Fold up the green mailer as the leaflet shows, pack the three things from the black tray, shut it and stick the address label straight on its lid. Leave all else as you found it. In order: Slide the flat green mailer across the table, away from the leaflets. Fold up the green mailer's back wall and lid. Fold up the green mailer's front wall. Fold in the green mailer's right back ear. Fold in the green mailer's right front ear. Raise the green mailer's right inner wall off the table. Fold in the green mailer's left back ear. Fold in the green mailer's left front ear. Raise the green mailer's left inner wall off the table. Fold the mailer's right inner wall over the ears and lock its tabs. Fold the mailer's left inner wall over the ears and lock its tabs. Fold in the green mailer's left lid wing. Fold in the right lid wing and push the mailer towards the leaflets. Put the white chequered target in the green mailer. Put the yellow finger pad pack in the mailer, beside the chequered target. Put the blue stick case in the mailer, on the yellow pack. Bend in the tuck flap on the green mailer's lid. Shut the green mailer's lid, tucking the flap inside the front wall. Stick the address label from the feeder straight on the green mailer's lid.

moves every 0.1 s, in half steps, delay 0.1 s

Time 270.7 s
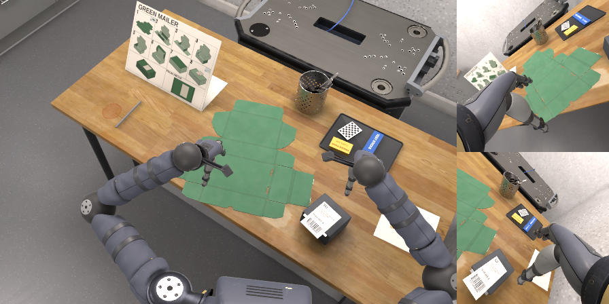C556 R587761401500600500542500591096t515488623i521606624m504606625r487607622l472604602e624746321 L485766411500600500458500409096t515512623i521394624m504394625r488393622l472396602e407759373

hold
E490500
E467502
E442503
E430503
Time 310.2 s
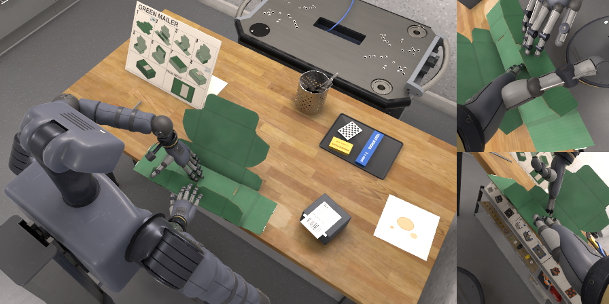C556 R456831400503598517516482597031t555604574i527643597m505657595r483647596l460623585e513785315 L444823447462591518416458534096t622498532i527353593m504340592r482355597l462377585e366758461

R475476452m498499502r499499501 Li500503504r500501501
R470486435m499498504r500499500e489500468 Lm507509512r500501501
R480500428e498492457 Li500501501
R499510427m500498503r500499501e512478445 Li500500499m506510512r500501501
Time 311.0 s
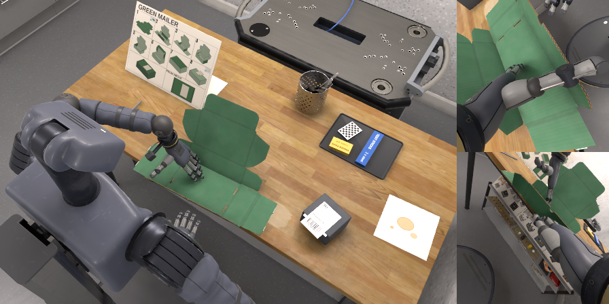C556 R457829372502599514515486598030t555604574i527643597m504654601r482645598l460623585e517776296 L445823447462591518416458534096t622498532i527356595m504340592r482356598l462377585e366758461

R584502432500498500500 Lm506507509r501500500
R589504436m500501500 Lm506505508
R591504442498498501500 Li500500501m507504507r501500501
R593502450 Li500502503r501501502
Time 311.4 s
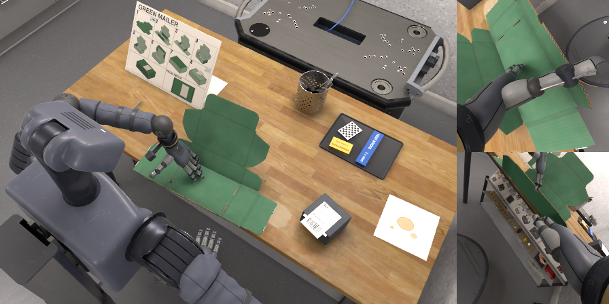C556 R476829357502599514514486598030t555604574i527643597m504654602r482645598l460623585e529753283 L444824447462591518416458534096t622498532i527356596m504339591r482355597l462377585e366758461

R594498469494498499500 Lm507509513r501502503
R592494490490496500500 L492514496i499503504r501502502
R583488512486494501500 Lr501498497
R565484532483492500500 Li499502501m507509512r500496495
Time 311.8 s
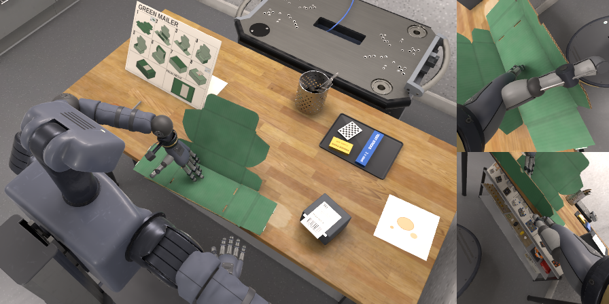C556 R496829352501600509511491599030t555604574i527643597m504654602r482645598l460623585e534732279 L444823447462591518416458534096t622498532i527357598m504339593r483356599l462377585e366758461

R553480543481490501500 Li500496495m508510512r500496495
R547480548481490501500 Li500496495r500496495
R541480550483490500500 Lr499498497
R534480550483490500500 Li501497495m508510512r500501501
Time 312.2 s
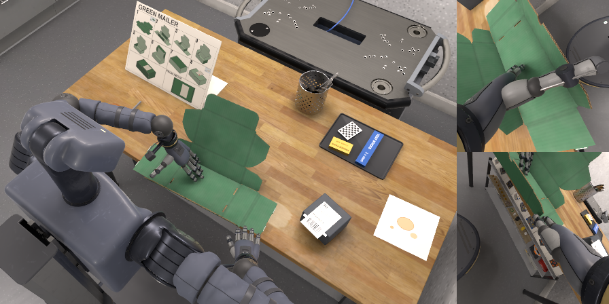C556 R507824360501600495504505600030t555604574i527643597m504654602r482645598l460623585e537728280 L444823447462591518416458534096t622498532i526355595m504339592r483352594l462377585e366758461

R536480553481490501500 Li501499498r500501501
R546478568476486500500 Lr500499498
R555474583470482499500 Lr499496495
R558476591470480499500e531536598
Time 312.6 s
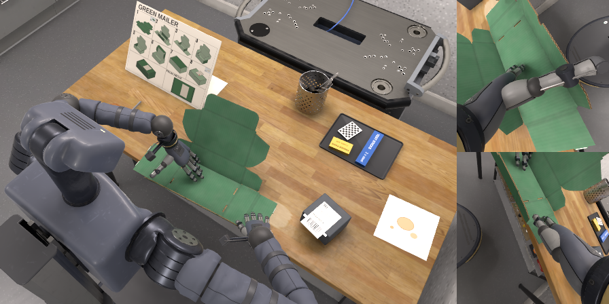C556 R517820373503598479494521598030t555604574i527643597m504654602r482645598l460623585e540733288 L444823447462591518416458534096t622498532i527356596m504339592r483354597l462377585e366758461

R561480592474480499500 Lr499496495
R561484592479484498500 Lr500499499
R560488593483488497500 Lm508510512r500502502
R558492594490492497500 Lr500503503
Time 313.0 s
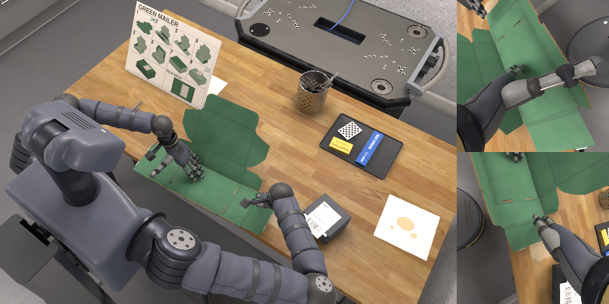C556 R530815393507592462482539590030t555604574i527643597m504654602r482645598l460623585e545740311 L444823447462591518416458534096t622498532i527356596m504339592r482351592l462377585e366758461

R552494589496496498500 Lr501500500
R531498554497498500500 Li500496495r500496495
R511500519
Li500496495m507510512r500496495
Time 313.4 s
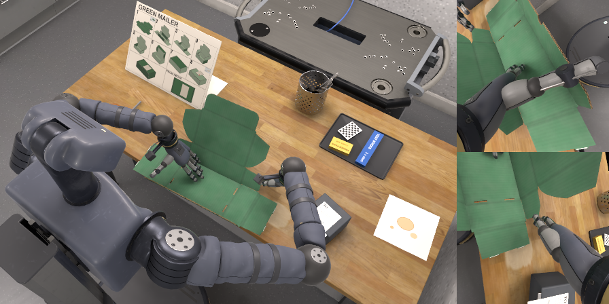C556 R539814407509590458479543588030t555604574i527643597m504654602r482645598l460623585e545744329 L444824447462591518416458534096t622498532i527354594m505339591r482352594l462377585e366758461

Li500500499m506509512r500500499
Li500502503r500501502
Li499504505m506509511
Lm506510512
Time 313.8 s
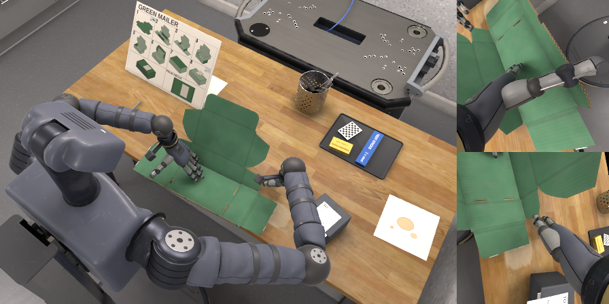C556 R539814407509591459479542588030t555604574i527643597m504654602r482645598l460623585e545744329 L444824447462591518416458534096t622498532i527353593m504339591r482352594l462377585e366758461

R503502500 Lr500501502
Li500502502m506508511r500502502
Li501502502m506507509r500501501
R498502501 Li501502503m507506509r499497495
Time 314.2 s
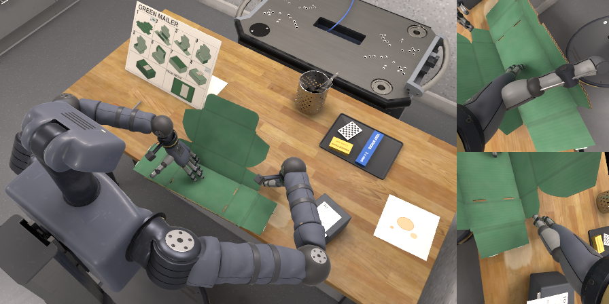C556 R539814407509591459480542588030t555604574i527643597m504654602r482645598l460623585e545744329 L444824447462591518416458534096t622498532i526356597m504339591r482354597l462377585e366758461

Li501502502r499496495
R495500511500498500500 Lm507506508r499496495
R490500527500496500500 Li501501500m507509511r499496495
R485500541500494500500 Li500501501m507510512r500499499
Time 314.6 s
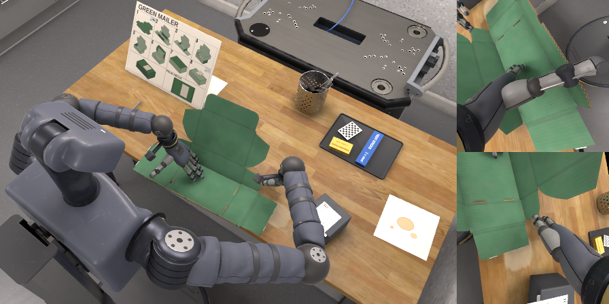C556 R538814409509591459479542588030t555604574i527643597m504654602r482645598l460623585e545744330 L444824447462591518416458534096t622498532i527357597m504339591r482351593l462377585e366758461

R481500546500494500500 Lr501502502
R476500515e499498516 Li499500501m507508511r501503504
R468500459e509490464 Lm507507509r500501501
R465500431 Li498500501m507506509r499496495
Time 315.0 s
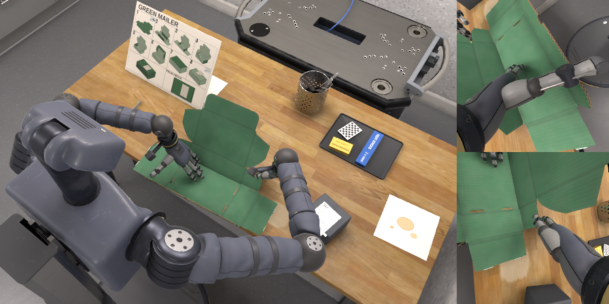C556 R533814414511590459476543587030t555604574i527643597m504654602r482645598l460623585e544745337 L444824447462591517416458535096t622498532i527357597m505339591r482354596l462377585e366758461

R467502437500498500500i500499501
R463506453i502499502 Li498500499
R457508467i502500501 Li499496495m506509513
R446510477497506500500i502499501 Lr500500501
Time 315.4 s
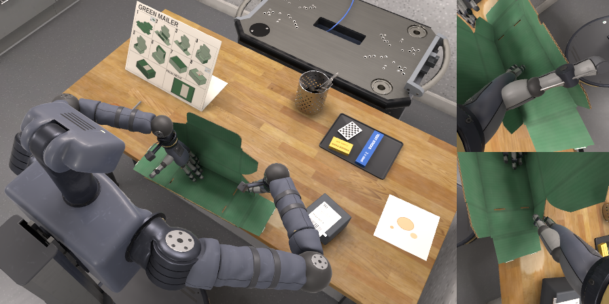C556 R526814401511591460476542587030t555604574i525643597m504654602r482645598l460623585e545744325 L444824447462591518416458535096t622498532i526357598m505338591r482351592l462377585e366758461

R434510484497518500500i502499501 Li500496495r500501501
R419504494494534499500i503500500 Li501497496m505509513r500502503l498500500
R408496510490552500500 Li501500500m504509512r501503504l499500500
R406494526488564501500 Li501502502m504509513
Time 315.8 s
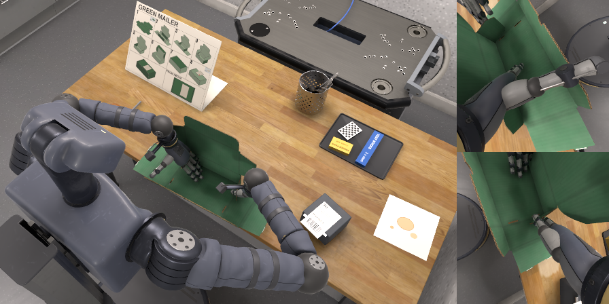C556 R510815398504589456494545589030t555604574i526643597m504654602r482645598l460623585e544747325 L444823447462591518416458535096t622498532i526352591m505339593r482352594l461377585e366758461

R412494542490566503500 Lr500501501
R423496553490564503500e466534583 Li500503503m503509512r500501501
R431502562491564504500e460532585 Li500502503m503509513
R449504556492554503500i501501499 Lm503509511
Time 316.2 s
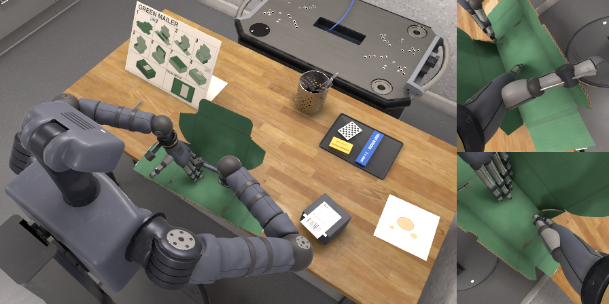C556 R491814407479586453535552578030t555604574i527643598m504654602r482645598l460623585e538755341 L444823447463591518416459535096t622498532i527355595m504340594r482355597l461377585e366758461

R471506535495532504500 Lm504509512
R490504517498514501500i501501498
R499502506i501500499 Lm505509512
R513500493502490499500i500501499 Lm505509512
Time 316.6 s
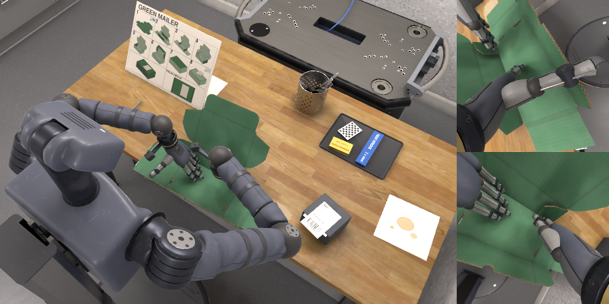C556 R484815414468584456550554567030t555604574i528644597m504653602r482645598l460623585e533759350 L444823447463591518416459535096t622498532i527356597m504340593r482355597l461377585e366758461

R533500474504470499500 Lm506509512
R548498460506456498500i499500500 Lm506508511
R554498459506452498500
R556498462506452498500 Lm505509512
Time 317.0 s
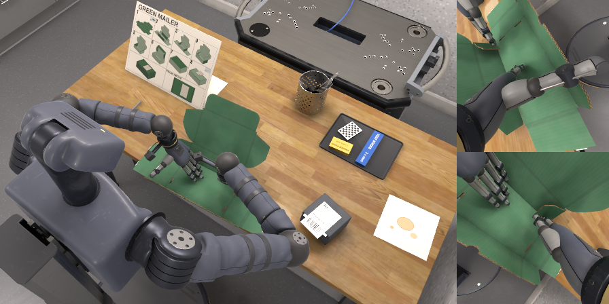C556 R492815407480586453534551579030t555604574i528644597m504653602r482645598l460623585e537757344 L445823447463591518416459535096t622498532i527356597m504340594r482355598l461377585e366758461

R559498469507452500500
R565498478507452500500
R573498485507452500500
R577498491507452500500
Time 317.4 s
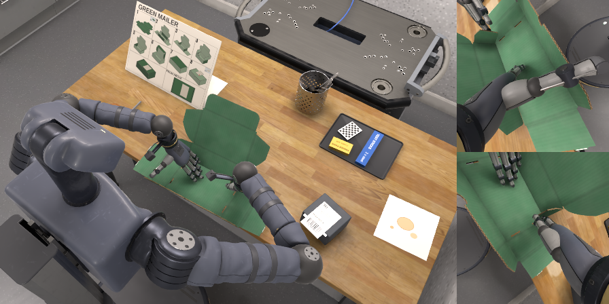C556 R506814401498589454503546589030t555604574i527644596m504653602r482645598l460623585e542750332 L445823447463591518416459535096t622498532i527356597m504340594r482355598l461377585e366758461

R579498497507452500500
R561494486497472500500e511472477
R524486461484510499500
R493482443474536499500
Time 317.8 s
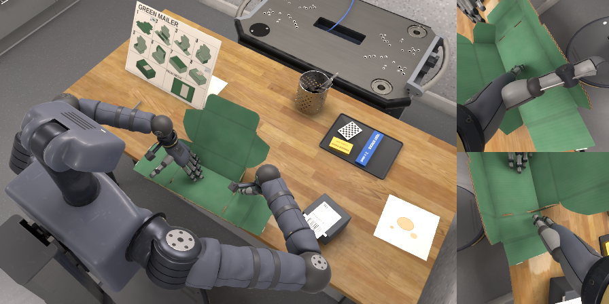C556 R521813398509589455481546587030t555604574i527644596m504653602r482645598l460623585e545744325 L445823447463591518416459535096t622498532i527356597m505340594r482355598l461377585e366758461

R482480437472542498500 Lm504509512
R476482433474540499500
R473484428476536500500 Lm504509512
R464488423477530502500
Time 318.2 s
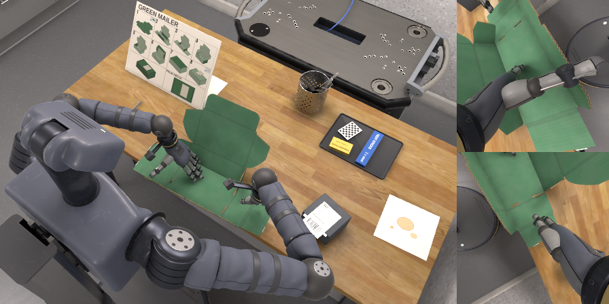C556 R516809383493579439507562578030t555604574i527644596m504653602r482645598l460623585e546742320 L445823447463591518416459535096t622498532i527356597m504340594r482355598l461377585e366758461

R456492418481522501500
R449496419487516502500
R443498418491510501500
R437500447494506502500e498498484
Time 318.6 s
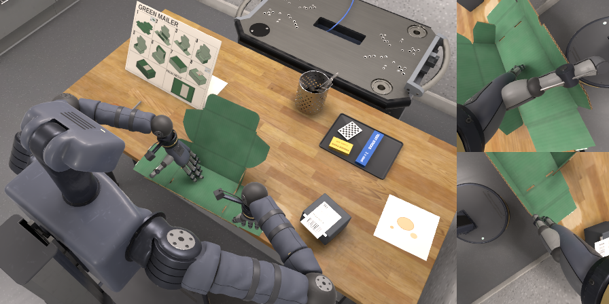C556 R505806364482571432518571569030t555604574i527644596m504653602r482645598l460623585e545740311 L445823447463591518416459535096t622498532i527356597m504340594r482355598l461377585e366758461

R430500499 Lm504509512
R444500528
R472500520
Lm506509512
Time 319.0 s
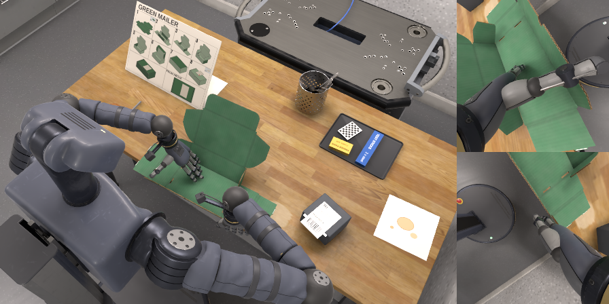C556 R492806363481570431518572567030t555604574i527644596m504653602r482645598l460623585e545743314 L445823447463591518416459535096t622498532i527356597m504340594r482355598l461377585e366758461

R502500499500500500500
Lm505509512
R502502513500502500500
R505504531500508500500
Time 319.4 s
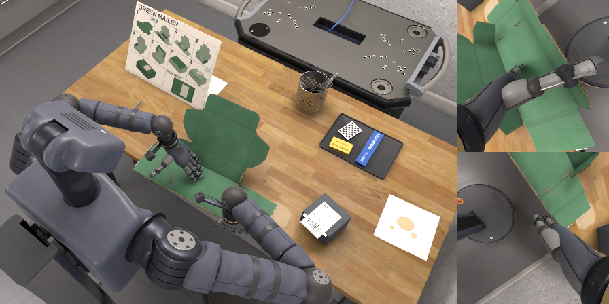C556 R492806363481569431519572567030t555604574i527644596m504653602r482645598l460623585e545744315 L445823447463591518416459535096t622498532i527356597m505340594r482355598l461377585e366758461

R513504542500508500500 Lm504509512
R522504548500504500500m500499501
R523502552m500500499
R514500557i499500500m500500499
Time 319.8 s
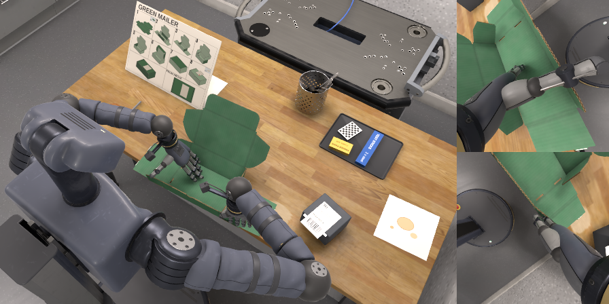C556 R495807372478569431522572566029t555604574i527643597m504653603r482645598l460623585e545745320 L445823447463591518416459535096t622498532i527356597m504340594r482355598l461377585e366758461

R501500559
R487500557
R473502552
R463506544i501502498 Lm505509512
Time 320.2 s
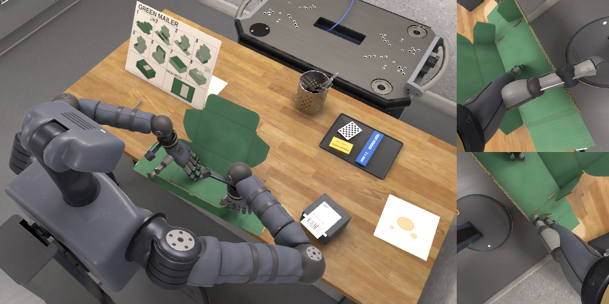C556 R494807384478569431522572566029t555604574i526642598m504653602r482645598l460623585e543748331 L445823447463591518416459535096t622498532i527356597m504340594r482355598l461377585e366758461

R455510533500502500500
R449512522500504500500
R448512510500506500500i502501499e485516531
R450512502501510502500
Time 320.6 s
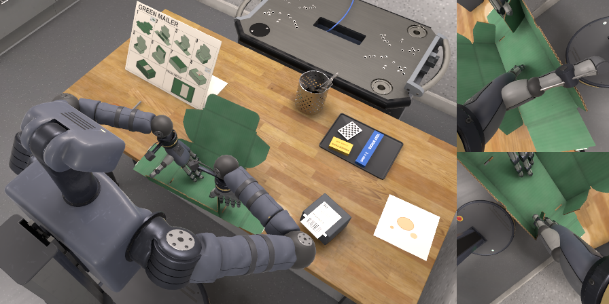C556 R484809390476569432523572565030t555604574i526644596m504653602r482645598l460623585e540753342 L445823447463591518416459535096t622498532i527356597m504340594r482355598l461377585e366758461

R451510494501512502500i502501499
R453508487500514500500i502501499
R466506487500510500500
R485502493i501499500
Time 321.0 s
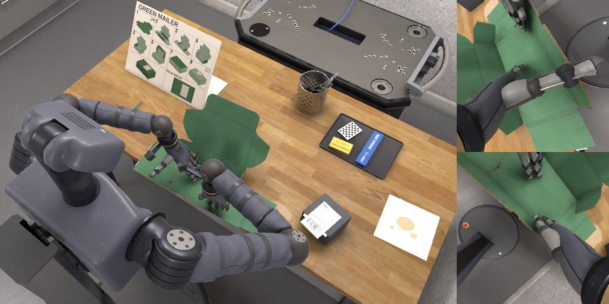C556 R474811388470570435530572563031t555604574i527646594m504653602r482645598l460623585e537756345 L445823447463591518416459535096t622498532i527356597m504340594r482355598l461377585e366758461

R516494501500496500500i501499501
R552482507500488500500i501498502
R574476501500484500500
R580474484500486500500i500499500
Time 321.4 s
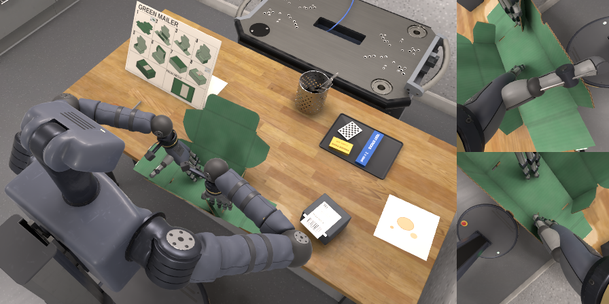C556 R480808388473570434526571565029t555604574i528643598m504653602r482645598l460623585e538755343 L444823447463591518416459535096t622498532i527356597m504340594r482355598l461377585e366758461

R576478472504488499500i499502497
R571484466509488499500
R566496462515488497500i499503496
R560506459520490493500i500503496
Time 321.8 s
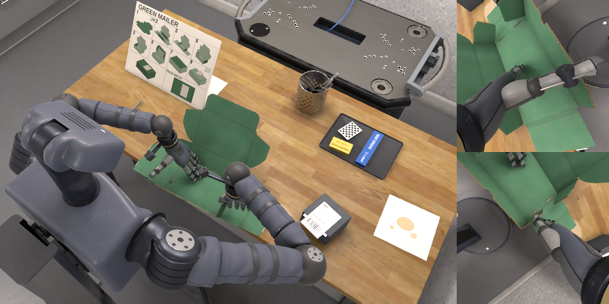C556 R496804382480574435521568571029t555604574i527641600m504653602r482645598l460623585e544747330 L445823447463591518416459535096t622498532i527356597m504340594r482355598l461377585e366758461

R551520461527488493500
R541536465534486493500 Lm504509512
R540532494527494493500
R549510544509514496500e503496508
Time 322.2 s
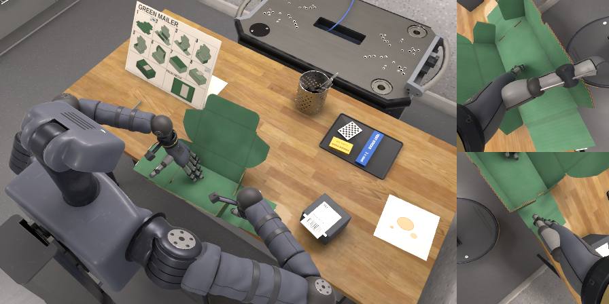C556 R507810375490587451517550585029t555604574i526641600m504653602r482645598l460623585e545741309 L445823447463591518416459535096t622498532i527356597m504340594r482355598l461377585e366758461

R551500581497530500500e508510559
R538506591494538502500 Lm506509512
R520516579494538502500 Lm506509512
R508526566495536504500 Lm506509512
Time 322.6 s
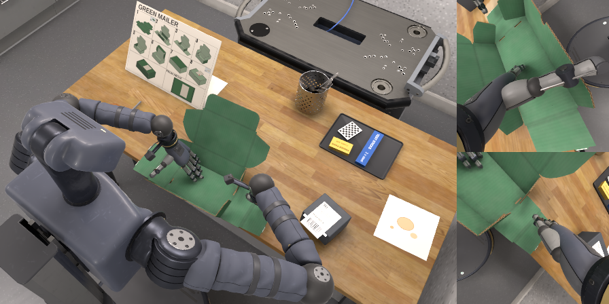C556 R516812391479586454536551578029t555604574i526641600m504653602r482645598l460623585e545743317 L445823447463591518416459535096t622498532i527356597m505340594r482355598l461377585e366758461

R501538549497528502500 Lm505509512
R497548530498518501500
R495542511500508500500 Lm504509512
R494522495m500499501
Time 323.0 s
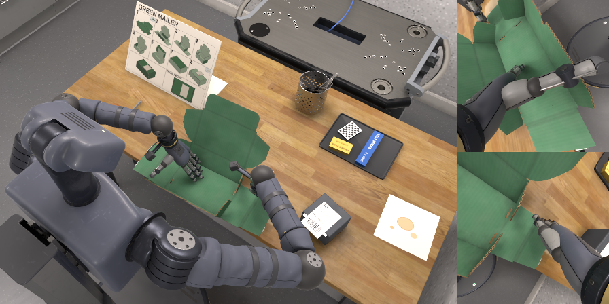C556 R515819400470585457548553570029t555604574i526641600m504654600r482645598l460623585e543749328 L444823447463591518416459535096t622498532i527356597m505340594r482355598l461377585e366758461

R489516481497504500500m501499502 L491516501502504516500
R486512481495508504500m501499502 L493516507502510516500
R484508477495510504500 L493516510503514515500
R480506475495512504500i500502497 L493516510503514515500m505509512
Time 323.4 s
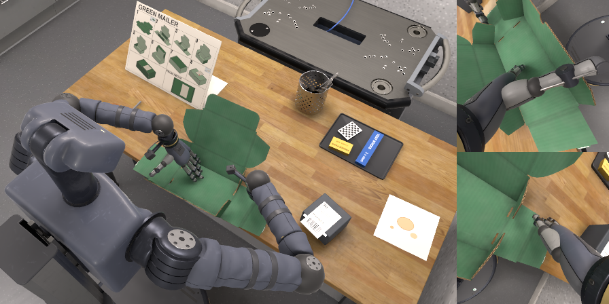C556 R513821398469586460552550569032t555604574i526642599m506659594r482645597l460623585e543750326 L445823448463591519417459538096t622498532i527356597m504340594r482355598l461377585e366758461

R484494482494510505500m499495507 L491516509503512515500
R495472494i500502496m498494509
R510450483492486506500i500500499m498493510 Lm501509512
R521432450489456508500m499494507e519446469 Lm499509512
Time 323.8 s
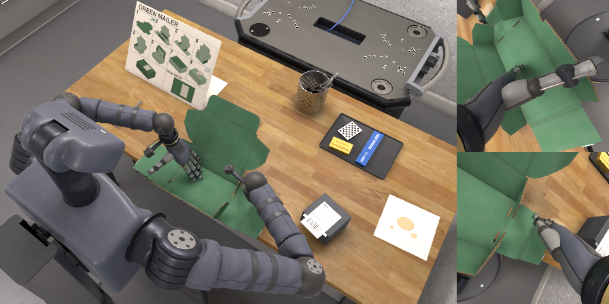C556 R511817395466585460554553566030t555604574i526641600m504655600r482645598l460623585e543750324 L445823449465591521420459543096t622498532i527356597m507340594r482355598l461377585e367757462

R521442443489452508500i500500499m500498501 L490516500m496509512
R509470469494474505500i501504495m501502498 Lm494509512
R503494493 Lm494509512
hold
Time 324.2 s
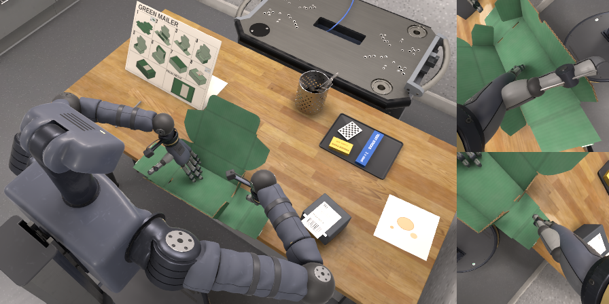C556 R514807385475581448535558574028t555604574i526639602m504653602r482645598l460623585e546742318 L445823449465591522420459543096t622498532i527356597m503340594r482355598l461377585e367757462

Lm498509512
Lm499509512
R498502497500498500500 Lm501509512
R481508474506488498500 Lm502509512
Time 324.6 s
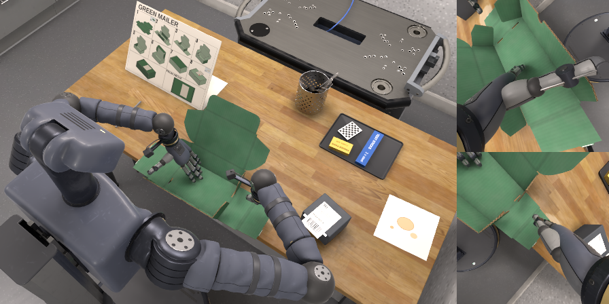C556 R514807386475581447535558573028t555604574i527640601m505654602r482645598l460623585e546742318 L445823449465591522420459544096t622498532i527356597m503340594r482355598l461377585e367757462

R464514450514476495500 Lm503509512
R454514437517472493500 Lm503509512
R454518437520472493500
R472538444531482492500 Lm501509512
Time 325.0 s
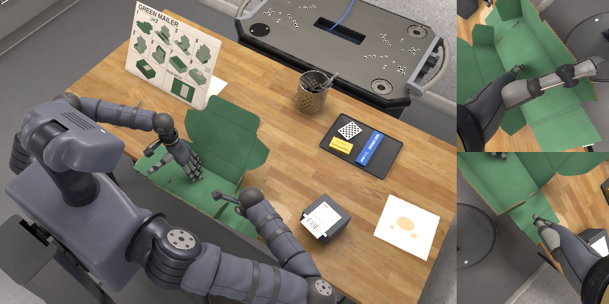C556 R506810375487587453523549584028t555604574i527640601m505654602r482645598l460623585e545740309 L445823449465591521420459543096t622498532i527356597m505340594r482355598l461377585e367757462

R491556447545492490500 L491516501503500515500
R498556452546496492500 L491516501m499509512
R496548456540496494500 Lm498509512
R494546460537498493500 Lm498509512
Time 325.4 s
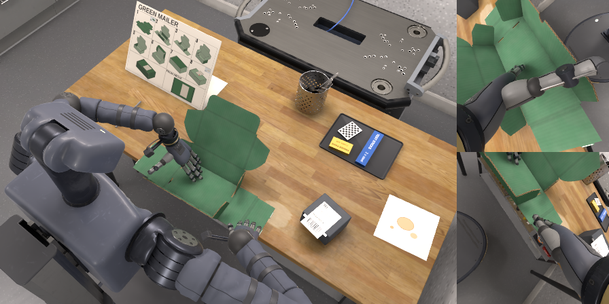C556 R504821365497598480519520596028t555604574i527641601m505654602r482645598l460623585e540735290 L445823449464591521420459543096t622498532i527356597m505340594r482355598l461377585e367757462

R492544461533498494500
R492540461528498495500e481498467
R492538461528500495500
R490542463526500496500
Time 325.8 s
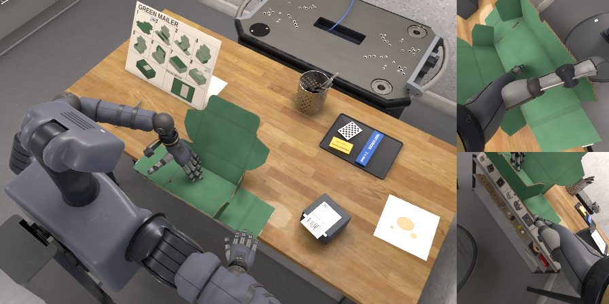C556 R502829357501600504519496598028t555604574i527641601m505654602r482645598l460623585e536732281 L445823449465591521420459544096t622498532i527356597m504340594r482355598l461377585e367757462

R491550477 Lm500509512
R495558489504498499500 Lm501509512
R500554503
R507542513 Lm502509512
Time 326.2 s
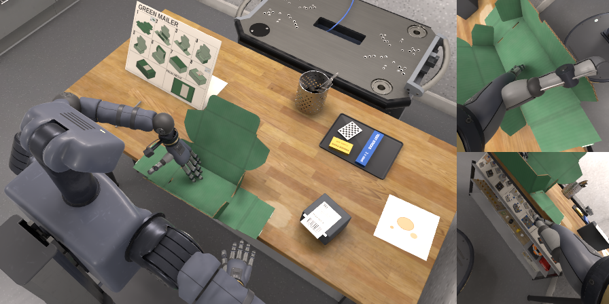C556 R500841352502599514518486597028t555604574i527641601m505654602r482645598l460623585e533738279 L445823449465591521420459544096t622498532i527356597m504340594r482355598l461377585e367757462

R515522524 Lm501509512
R519506530
R521490532
R517482527 Lm500509512
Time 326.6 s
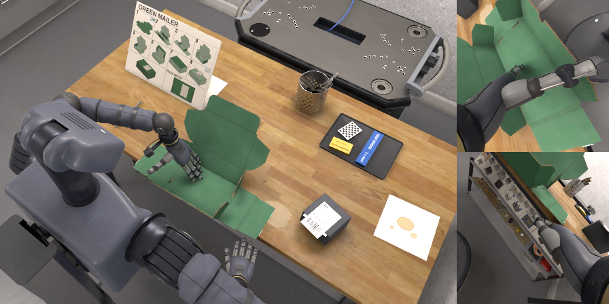C556 R503845357502599514518486597028t555604574i527641601m505654602r482645598l460623585e532744281 L445823449465591521420459543096t622498532i527356597m505340594r482355598l461377585e367757462

R509488516
R505496506 Lt500501500m499509512
R501500502
Lm498509512
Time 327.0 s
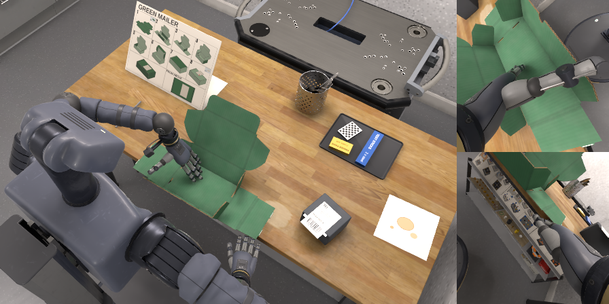C556 R505842360503599514518486597029t555604574i527641601m505654602r482645598l460623585e533743282 L445823449465591521420459543096t622497532i527356597m504340594r482355598l461377585e367757462

R501496502
R503480500 Lm499509512
R508462501500498500500
R514452509500492500500 Lm500509512
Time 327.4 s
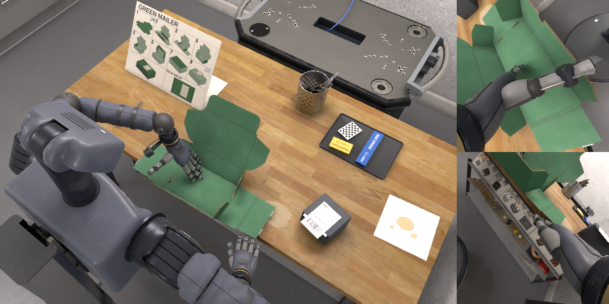C556 R505839360503599514517486597029t555604574i527641601m505654602r482644598l460623585e534741281 L445823449465591521420459544096t623496533i527356597m504340594r482355598l461377585e367757462

R520446518500484500500m500497503r500501499
R524444522500474500500 Lm501509512
R523446525498468501500m499499500 Lm502509512
R516458523500472500500m499502497 Lm504509512
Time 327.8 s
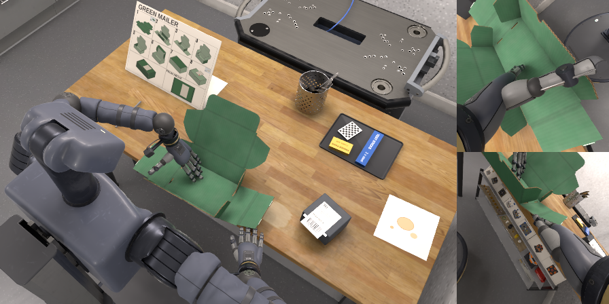C556 R509828362501599513503487599026t555604574i527641600m505648608r482645597l460623585e536731280 L445823449465591521420459543096t623496533i527356597m503340594r482355598l461377585e367757462

R510470520501480502500m499504495 Lm506509512
R507478517501482502500m499507492 Lm508509512
R507480517500482500500m498508491 Lm509509512
R507480517500484500500m498508491 Lm510510512
